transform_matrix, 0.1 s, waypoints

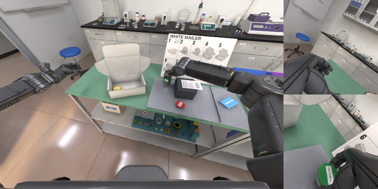R 650 -178 836, 0 1 -100, 98 18 0, 43, tips 13 11 105, 17 67 105, 3 66 105, -11 60 102, -23 62 92. L 611 363 967, 59 -75 -29, -79 -62 2, 53, tips 13 -6 104, 18 -72 105, 3 -72 105, -10 -72 102, -23 -74 92. Base. Head 0 48. Camera 133 1 1273, 67 0 -75, 0 -100 0
right matrix: -0.181 0.983 0.001 0.650 0.983 0.181 0.005 -0.178 0.005 0.001 -1.000 0.836; gripper: 0.043; thumb: 0.013 0.011 0.105; index: 0.017 0.067 0.105; middle: 0.003 0.066 0.105; ring: -0.011 0.060 0.102; little: -0.023 0.062 0.092
left matrix: 0.195 -0.785 0.588 0.611 -0.222 -0.619 -0.754 0.363 0.955 0.016 -0.295 0.967; gripper: 0.053; thumb: 0.013 -0.006 0.104; index: 0.018 -0.072 0.105; middle: 0.003 -0.072 0.105; ring: -0.010 -0.072 0.102; little: -0.023 -0.074 0.092
base: 0.000 0.000 0.000
head: -0.001 0.839

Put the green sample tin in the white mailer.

right matrix: -0.180 0.984 -0.002 0.642 0.984 0.180 0.014 -0.170 0.015 0.000 -1.000 0.890; gripper: 0.029; thumb: 0.014 0.029 0.101; index: 0.018 0.055 0.104; middle: 0.003 0.059 0.103; little: -0.023 0.061 0.092
left matrix: 0.195 -0.785 0.588 0.611 -0.222 -0.619 -0.754 0.363 0.955 0.017 -0.295 0.967; ring: -0.010 -0.073 0.102; little: -0.023 -0.075 0.092
base: 0.000 -0.001 0.000
head: -0.003 0.839
